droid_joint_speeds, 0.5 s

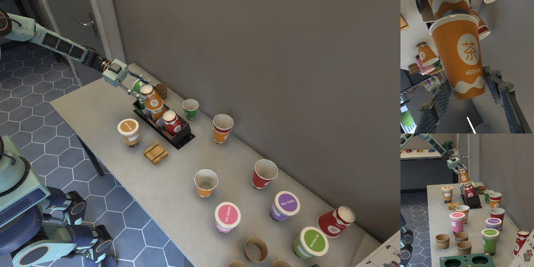R joints -49 54 -30 93 -55 66 -30, 595 1 251, 33 -90 -27, 93 27 25, 57. Torso joints 406. Base. Camera 175 -659 915, 49 40 -78, 69 -72 6

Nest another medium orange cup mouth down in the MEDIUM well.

[0.11, 0.35, 0.07, -0.24, 0.04, -0.05, 0.11, 0.59, 0.000, 0.000, 0.000, 0.000]
